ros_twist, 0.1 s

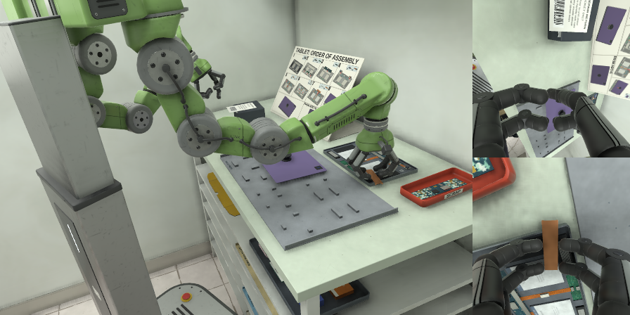R 515 -454 9, 2 2 -100, -76 65 0, 20, tips 18 -18 130, 18 18 130, -18 18 130, -18 -18 130. L 470 131 179, 35 -34 -87, 75 -45 48, 0, tips 0 0 147, 18 -11 108, -18 -11 108, -18 11 109. Base. Camera -306 -848 540, 58 68 -45, 72 -68 -12

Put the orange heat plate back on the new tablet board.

right_twist: {linear: {x: 0.000, y: 0.000, z: 0.000}, angular: {x: 0.00, y: 0.00, z: 0.00}}
right_gripper: {position: 0.012}
right_thumb: {thumb_x: 0.000, thumb_y: 0.010, thumb_z: 0.000}
right_index: {index_x: 0.000, index_y: -0.010, index_z: 0.000}
right_middle: {middle_x: 0.000, middle_y: -0.010, middle_z: 0.000}
right_ring: {ring_x: 0.000, ring_y: 0.010, ring_z: 0.000}
left_twist: {linear: {x: 0.000, y: 0.000, z: 0.000}, angular: {x: 0.00, y: 0.00, z: 0.00}}
left_gripper: {position: 0.000}
left_thumb: {thumb_x: 0.000, thumb_y: 0.000, thumb_z: 0.000}
left_index: {index_x: 0.000, index_y: 0.000, index_z: 0.000}
left_middle: {middle_x: 0.000, middle_y: 0.000, middle_z: 0.000}
left_ring: {ring_x: 0.000, ring_y: 0.000, ring_z: 0.000}
cmd_vel: {linear: {x: 0.000, y: 0.000}, angular: {z: 0.00}}
